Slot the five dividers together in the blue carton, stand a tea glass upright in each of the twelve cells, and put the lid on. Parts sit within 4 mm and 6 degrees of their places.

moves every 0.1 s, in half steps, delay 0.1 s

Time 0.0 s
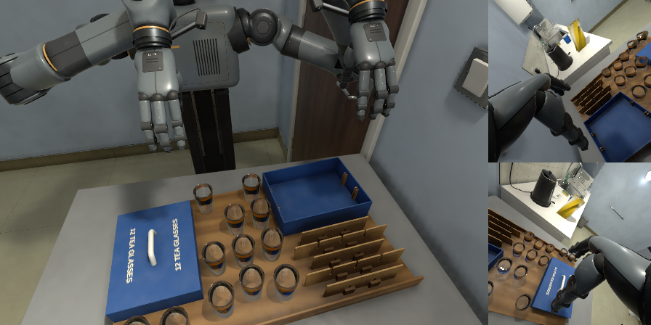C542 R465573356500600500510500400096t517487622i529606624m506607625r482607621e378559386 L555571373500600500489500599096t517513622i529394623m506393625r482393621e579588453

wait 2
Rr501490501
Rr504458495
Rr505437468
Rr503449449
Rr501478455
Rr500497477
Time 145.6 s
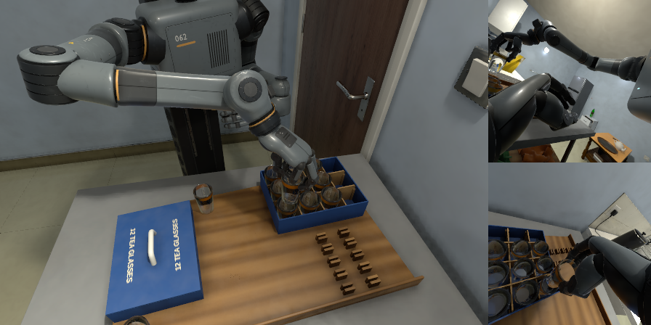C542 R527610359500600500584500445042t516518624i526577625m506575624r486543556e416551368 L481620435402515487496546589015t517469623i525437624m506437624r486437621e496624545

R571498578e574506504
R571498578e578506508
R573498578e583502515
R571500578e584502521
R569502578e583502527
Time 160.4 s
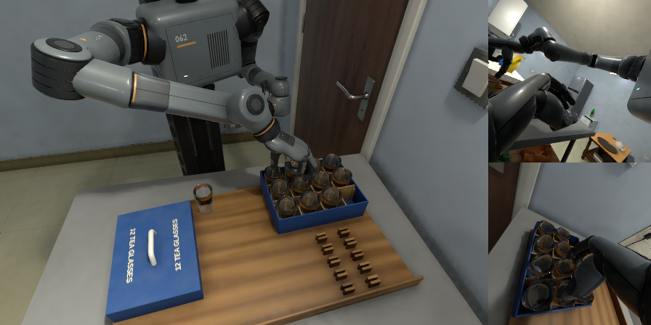C542 R523626375501600499597499478062t517507623i527586625m506586624r487540566e417548368 L481620435402515487496546588015t517469623i525437624m506437624r486437621e496625545

R394502489500472500500e408470520
R396504490500472502500
R397502488502472502500
R397502488502474502500
R397502488502474502500
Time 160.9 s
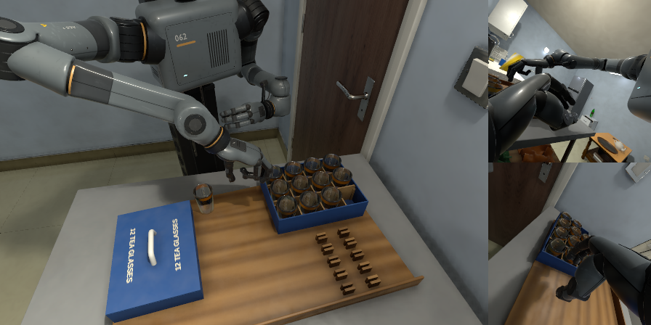C542 R494626372501600499600499504062t517507623i527586625m506586624r487540566e391540375 L481620435402515487496546588015t517469623i525437624m506437624r486437621e496624545

R397502488502472502500
R398506490502472502500
R414512492502476502500
R444520495500484502500
R470520495500492502500
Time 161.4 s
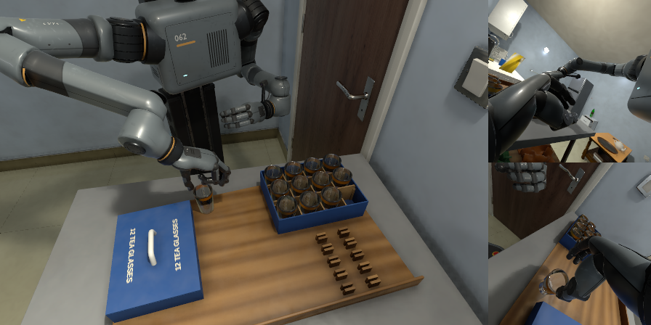C542 R468628369501600499596499528062t517507623i527586625m506586624r487540566e371539387 L481620435402515487496546588015t517469623i525437624m506437624r486437621e496624545

R488512498
hold
hold
hold
hold
R502516498t500506500i499494500m500494500
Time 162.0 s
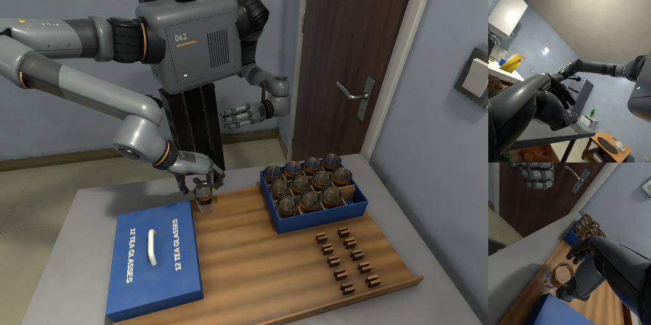C542 R466630369500600500596500529062t517507623i527586625m506586624r487540566e371540387 L481620435402515487496546588015t517469623i525437624m506437624r486437621e496624545

R504532499t500512500i499489500m500489500
R504528499t500512500i499488500m500488500
R502516500t500504500i500499500m500499500
Rt501508499i500498499m500499499r500500498
R498500502t501514498i500495499m500497498r500500497
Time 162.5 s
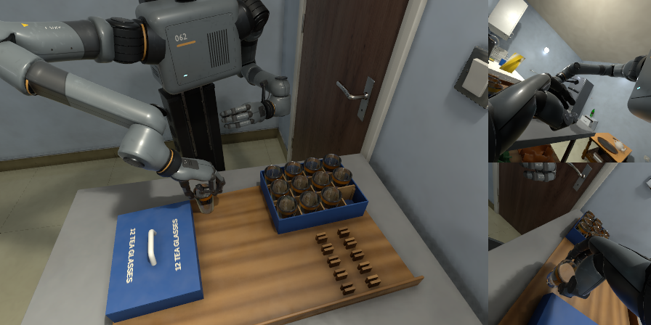C542 R467635369500600500596500529045t517517623i526578625m506577624r487540566e373541385 L481620435402515487496546589015t517469623i525437624m506437624r486437621e496624545

R500478500i500493499m500495498
R500452498t501514498i499490499m500492499r500500497
R500424500r500500497
R506404501t501515498
R535412499502508500500r500500497
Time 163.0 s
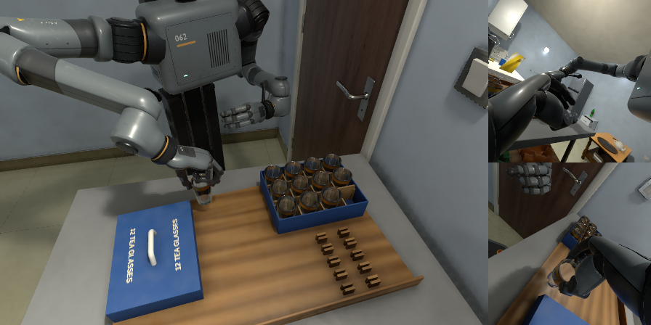C542 R467623369500600500596500529042t516518623i526577624m506575624r487540561e370539388 L481620435402515487496546589015t517469623i525437624m506437624r486437621e496624545

R567434498502518500500e533478481
R594464495500524502500e561476461
R608488495500526500500t502515497r500501498e576480453
R610498497500528498500
R608498497500528498500
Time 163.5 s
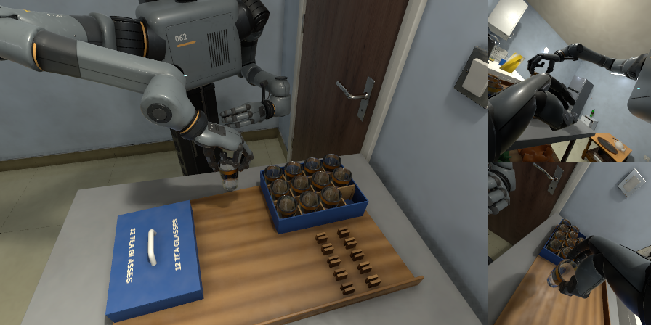C542 R492611368499600500600501507042t516518623i526577625m506575624r487541558e385533380 L481620435402515487495546589015t517469623i525437624m506437624r486437621e496624545

R610496497500528498500r500501499
R610498497498528498500
R612498495498528498500e602496480
R610498495498528498500e605500488
R610498495498528498500e604508494
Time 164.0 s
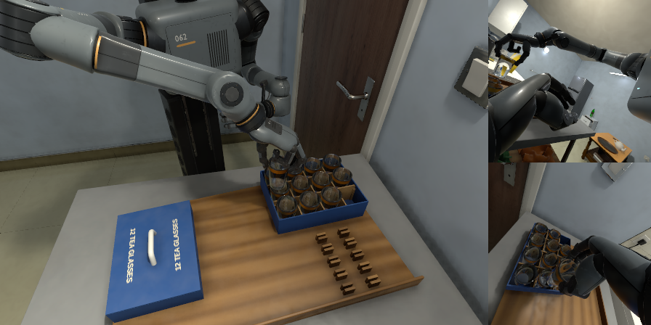C542 R522610366499600500598501480042t517518623i526577625m506575624r487542557e414531373 L481620435402515487496546589015t517469623i525437624m506437624r486437621e496624545

R610498495498528498500e605514500
R610498495500528498500e606516509
R610498495500528498500
R608502495498528500500
R602506496498528500500
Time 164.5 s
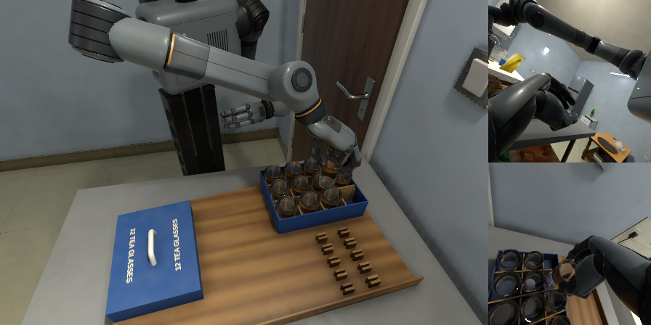C542 R550610365499600501590501457042t517518623i526577625m506575624r487542557e438534375 L481620435402515487496546589015t517469623i525437624m506437624r486437621e496624545

R577516498498520498500
R547524499498512498500
R519518497
hold
hold
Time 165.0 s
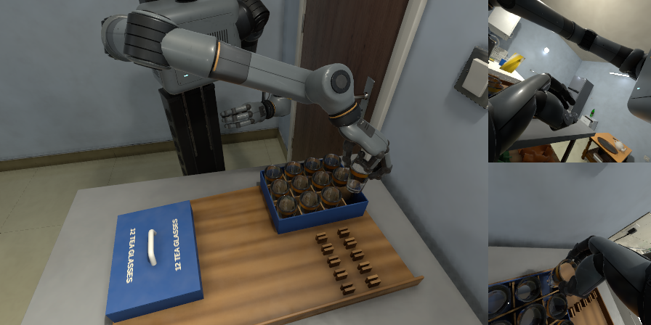C542 R565614364500600500584500446042t517518623i526577625m506575624r487542557e456542381 L481620435402515487496546589015t517469623i525437624m506437624r486437621e496624545

hold
hold
R500528502e506510501
R498558502e510520502
R498578500
